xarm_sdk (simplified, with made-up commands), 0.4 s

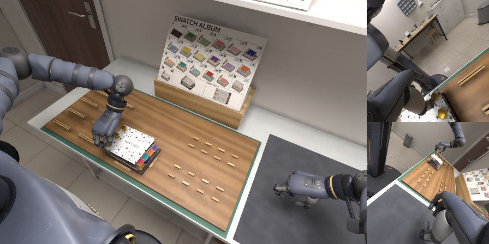R 465 -434 115, 0 0 -100, 0 100 0, 17, tips 17 24 107, 17 69 107, 6 43 74, -10 40 66, -21 39 60. L 362 210 108, -5 0 -100, 100 -7 -5, 23, tips 15 -28 124, 24 -66 125, 6 -66 125, -10 -40 66, -21 -39 59. Base. Camera 92 -241 748, 58 29 -76, 48 -87 3
right.set_servo_cartesian([465.2, -433.5, 114.5, 179.9, -0.1, -179.9])
right.set_gripper_position(153)
right.move_thumb(16.7, 23.9, 106.6)
right.move_index(17.1, 69.1, 107.4)
right.move_middle(6.4, 43.2, 74.0)
right.move_ring(-9.8, 40.2, 66.2)
right.move_little(-21.5, 39.1, 59.5)
left.set_servo_cartesian([361.9, 210.2, 107.8, -177.1, 0.0, 85.9])
left.set_gripper_position(200)
left.move_thumb(15.2, -28.4, 123.7)
left.move_index(23.8, -65.9, 124.9)
left.move_middle(6.1, -66.2, 124.8)
left.move_ring(-9.9, -40.3, 65.7)
left.move_little(-21.0, -38.7, 59.2)
base.move(0.0, 0.0, 0.0)

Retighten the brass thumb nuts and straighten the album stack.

right.set_servo_cartesian([465.0, -433.6, 114.6, 179.8, -0.1, -179.9])
right.set_gripper_position(154)
right.move_thumb(16.6, 23.3, 106.6)
right.move_middle(6.4, 43.4, 73.5)
right.move_ring(-9.8, 40.2, 65.5)
right.move_little(-21.1, 39.2, 58.8)
left.set_servo_cartesian([362.3, 211.6, 107.4, -177.5, 0.0, 102.4])
left.set_gripper_position(229)
left.move_thumb(15.1, -26.4, 123.9)
left.move_index(23.5, -67.7, 125.0)
left.move_middle(6.1, -67.9, 125.0)
left.move_ring(-9.9, -40.4, 66.8)
left.move_little(-21.4, -39.5, 58.9)
base.move(0.1, 0.0, 0.0)
